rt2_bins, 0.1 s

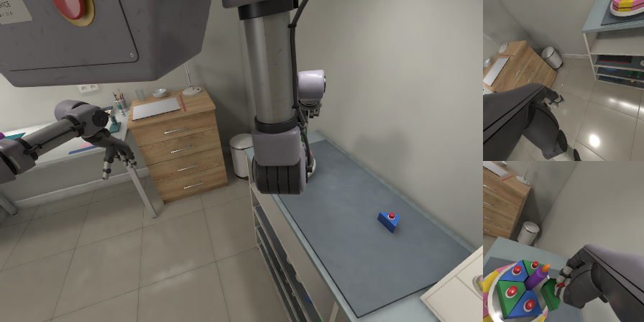R 437 -288 198, 6 -2 -100, 100 4 6, 5, tips 15 37 124, 21 57 125, 5 57 125, -12 43 56, -28 40 50. L 167 305 173, -33 4 -94, -94 5 34, 96, tips 15 12 123, 26 -105 124, 5 -106 125, -16 -106 122, -40 -102 103. Base. Camera -325 -279 604, 78 24 -58, 22 -97 -11

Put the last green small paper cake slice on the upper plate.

0 128 129 125 129 129 128 255 128 128 128 128 128 128 128 128 128 128 128 128 128 128 128 128 128 128 128 128 128 0 128 128 128 128 128 128 128 128 128 128 128 128 128 128 128 128 128 128
